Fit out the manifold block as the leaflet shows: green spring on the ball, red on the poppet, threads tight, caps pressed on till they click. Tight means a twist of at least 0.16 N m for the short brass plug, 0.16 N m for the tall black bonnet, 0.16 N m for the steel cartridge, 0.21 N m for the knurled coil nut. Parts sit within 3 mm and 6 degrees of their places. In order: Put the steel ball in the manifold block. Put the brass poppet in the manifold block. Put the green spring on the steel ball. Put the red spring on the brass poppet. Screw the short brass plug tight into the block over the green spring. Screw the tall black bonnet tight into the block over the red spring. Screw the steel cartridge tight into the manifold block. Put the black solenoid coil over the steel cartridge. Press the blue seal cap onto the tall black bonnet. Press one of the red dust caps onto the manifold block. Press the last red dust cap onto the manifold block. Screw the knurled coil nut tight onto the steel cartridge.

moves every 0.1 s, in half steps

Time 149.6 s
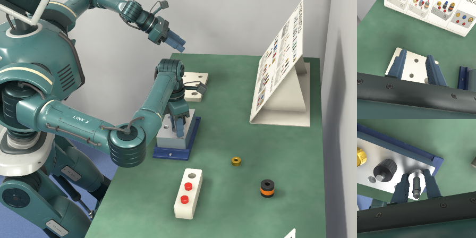C535 R484720543501600501528501404029e458674472 L491693636577564496494500400038e401664695

R495500497500610503500
R496500498500610503500
R496500498501610502500
R496500498501610502500
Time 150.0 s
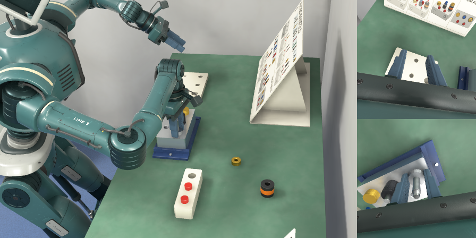C535 R484720542500600500449500414029e458676472 L491693636577564496494500400038e401664695

R497498500501610502500
R497498500501610502500
R498498501501610502500
R498498501503602500500
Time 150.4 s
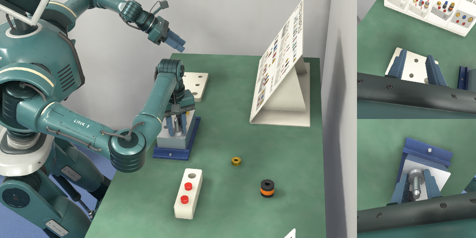C535 R484720542500600500402500478029e458679473 L491693636577564496494500400038e401664695

R498498501503564500500
R498498501501524502500
hold
hold
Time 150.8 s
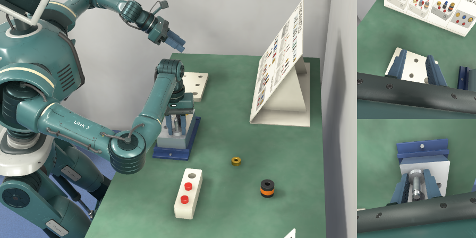C535 R484720542500600500400500507029e457680473 L491693636577564496494500400038e401664695

R500500500500488500514
R500500500500470500507
R500500500500440500500
R500502500500412500500
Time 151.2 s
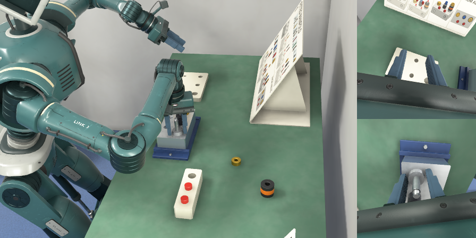C535 R484720542500600500401500483036e457679473 L491693636577564496494500400038e401664695

R499502498500398500500
R500500500500396500500
R500498500500396500500
R500500500500394500500
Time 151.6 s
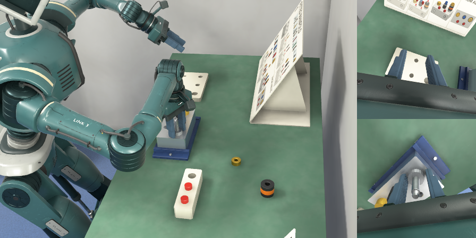C535 R484720542499600501441500420036e458677472 L491693636577564496494500400038e401664695

R500500500500396500500
R500500500499396498500
R500500500499394498500
R500500500500394500500
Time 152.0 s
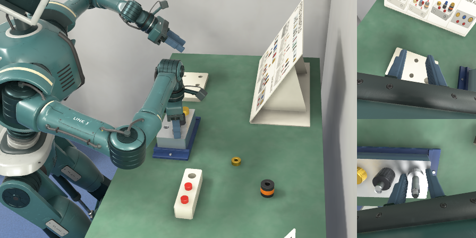C535 R484720542500600500514500401036e458675472 L491693636577564496494500400038e401664695

R500500500500396500500
R500500500500396500500
R500500500500394500500
R500500500500394500500
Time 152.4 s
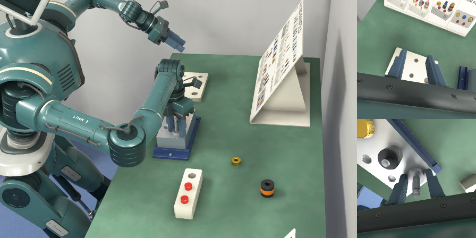C535 R484720542499600500580501440036e458673472 L491693636577564496494500400038e401664695

R499500498500396500500
R499500498502396499500
R500500500502396499500
R500500500500396500500
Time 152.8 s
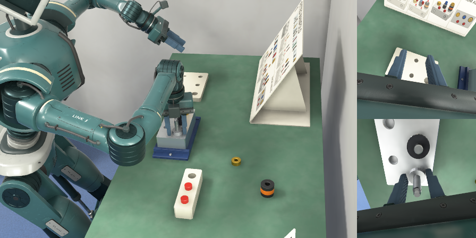C535 R484720542500600501599500513036e458672471 L491693636577564496494500400038e401664695

R500500500500394500500
R500500500500396500500
R500500500499396498500
R500500500499396498500
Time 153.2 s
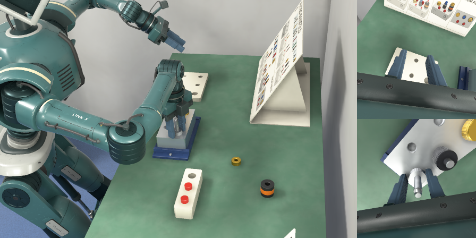C535 R484720542500600500561500579036e458670471 L491693636577564496494500400038e401664695

R500500500500394500500
R500500500500394500500
R500500500500396500500e502484499
R500500500500398500500
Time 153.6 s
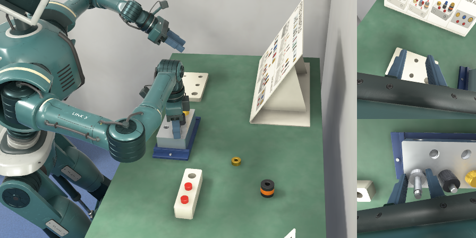C535 R484720542500600501487499599036e459668471 L491693636577564496494500400038e401664695

R502500499500416500500
R500500500500438500481
R500500500500468500500
R500500500500500500500
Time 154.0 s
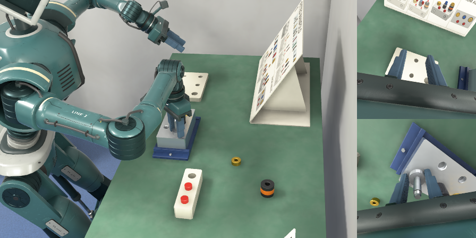C535 R484720542499600501443499582030e459667471 L491693636577564496494500400038e401664695

R502500499500548500500
R502500499500590500500
R502500499498610501500
R500500497498614501500
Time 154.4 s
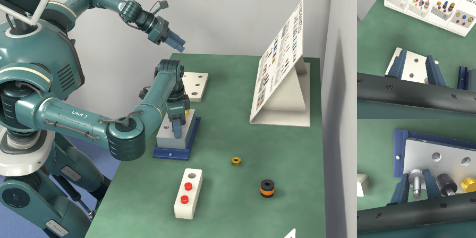C535 R484720542499600501493499600029e459668471 L491693636577564496494500400038e401664695

R502500496500614500500
R502500496500612500500
R502500496500612500500
R502500496498614501500
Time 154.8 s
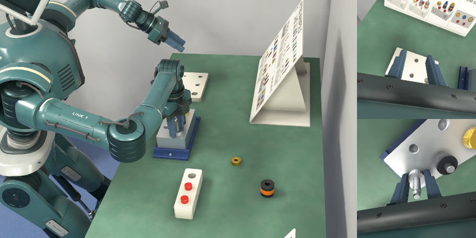C535 R484720543500600501569500573029e459670471 L491693636577564496494500400038e401664695

R501500494498614501500
R501500494500614500500
R501500494500612500500
R501500494498614501500
